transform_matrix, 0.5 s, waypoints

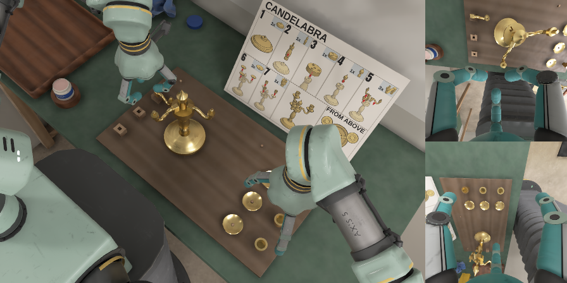R 368 -281 271, 0 0 -100, -87 48 0, 142, tips 0 -82 147, 70 41 146, -71 41 147. L 390 108 278, 2 0 -100, 59 -81 1, 34, tips 0 25 132, 22 -12 132, -22 -13 133. Base. Camera 73 -321 1011, 38 28 -88, 64 -77 3
right matrix: -0.485 -0.875 -0.004 0.368 -0.875 0.485 0.001 -0.281 0.001 0.004 -1.000 0.271; gripper: 0.142; thumb: 0.000 -0.082 0.147; index: 0.070 0.041 0.146; middle: -0.071 0.041 0.147
left matrix: 0.806 0.591 0.015 0.390 0.592 -0.806 0.001 0.108 0.013 0.008 -1.000 0.278; gripper: 0.034; thumb: 0.000 0.025 0.132; index: 0.022 -0.012 0.132; middle: -0.022 -0.013 0.133
base: 0.000 0.000 0.000

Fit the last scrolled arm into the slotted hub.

right matrix: -0.485 -0.875 -0.003 0.368 -0.875 0.485 -0.001 -0.278 0.003 0.002 -1.000 0.271; index: 0.071 0.041 0.146; middle: -0.071 0.041 0.146
left matrix: 0.189 0.982 0.008 0.453 0.982 -0.189 -0.003 0.173 -0.001 0.008 -1.000 0.258; index: 0.022 -0.013 0.132
